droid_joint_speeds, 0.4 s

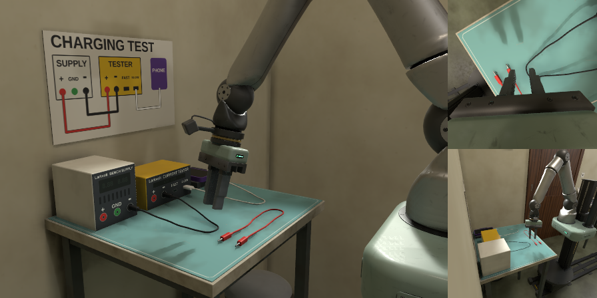R joints 4 25 13 126 16 23 -76, 461 105 74, 9 22 -97, 93 -36 1, 26. Torso joints 505. Base. Camera 3 710 341, 57 -80 -20, -82 -58 0

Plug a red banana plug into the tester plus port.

[0.08, 0.03, 0.11, 0.11, -0.18, 0.00, -0.36, 0.76, 0.000, 0.000, 0.000, 0.000]
